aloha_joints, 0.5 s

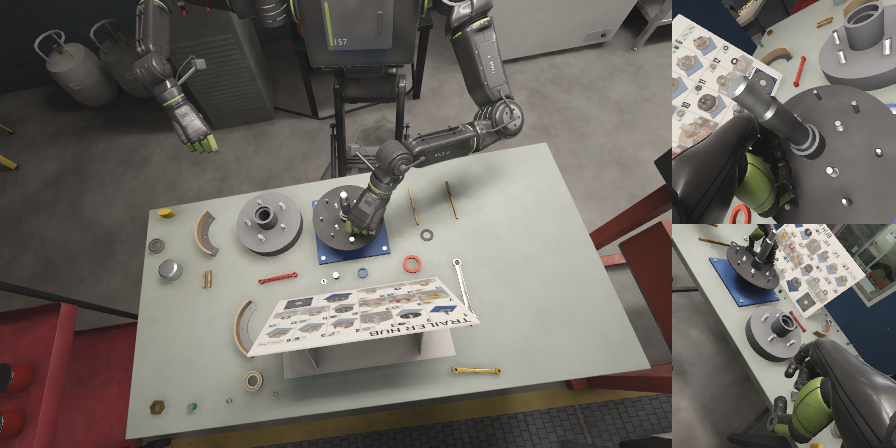R joints 84 109 -90 122 108 -51 -34, 320 -401 1015, 1 -1 -100, 77 64 0, 15, tips 17 26 106, 17 68 108, 6 44 74, -10 40 66, -21 39 60. L joints 52 26 -62 101 41 -71 29, 499 19 922, -1 -1 -100, -82 57 0, 1, tips 18 -35 106, 18 -60 107, 6 -43 69, -10 -40 61, -21 -39 55. Torso joints 473. Base. Camera 857 76 1761, -39 -14 -91, -9 99 -11
[0.906, 0.448, -1.076, 1.760, 0.723, -1.235, 0.499, 0.01, 0.018, -0.035, 0.106, 0.018, -0.060, 0.107, 0.006, -0.043, 0.069, -0.010, -0.040, 0.061, -0.021, -0.039, 0.055, 1.460, 1.895, -1.563, 2.132, 1.878, -0.892, -0.591, 0.15, 0.017, 0.026, 0.106, 0.017, 0.068, 0.108, 0.006, 0.044, 0.074, -0.010, 0.040, 0.066, -0.021, 0.039, 0.060, 0.473, 0.000, 0.000, 0.000]

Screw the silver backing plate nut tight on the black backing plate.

[1.021, 0.461, -1.132, 1.544, 1.267, -1.097, -0.290, 0.01, 0.019, -0.034, 0.106, 0.020, -0.061, 0.106, 0.006, -0.043, 0.068, -0.010, -0.040, 0.060, -0.021, -0.040, 0.055, 1.460, 1.894, -1.567, 2.128, 1.881, -0.890, -0.597, 0.15, 0.017, 0.026, 0.106, 0.017, 0.067, 0.108, 0.006, 0.043, 0.074, -0.010, 0.040, 0.066, -0.022, 0.039, 0.059, 0.473, 0.000, 0.000, 0.000]
